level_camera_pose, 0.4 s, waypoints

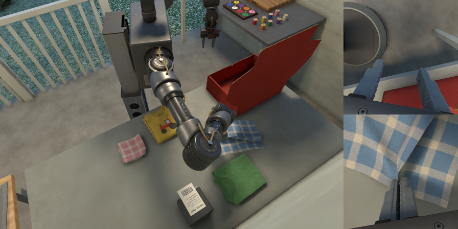R 191 956 511, 14 99 9, 64 -2 -77, 2. L 194 806 1100, -1 100 -1, 100 1 3, 50. Base. Camera 1777, -4 82 58, 100 5 0
R548739378514599509564498423002 L549702525499600499600501503050 B500500500

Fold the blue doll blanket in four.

R547739377514599509564498423000 B487501422
